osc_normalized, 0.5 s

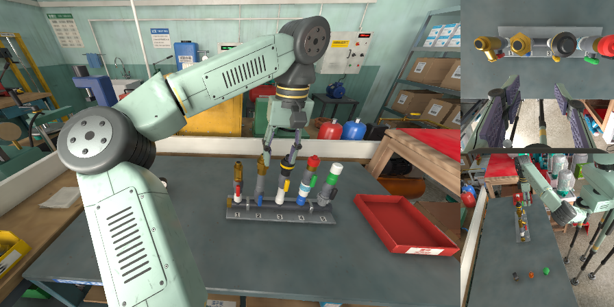R 607 -120 279, -1 0 -100, -4 -100 0, 52. Base. Camera 246 2 518, 84 1 -54, 2 -100 0

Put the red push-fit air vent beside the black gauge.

[0.133, -0.479, 0.005, 0.008, -0.009, -0.011, 0.13, 0.000, 0.000, 0.000]
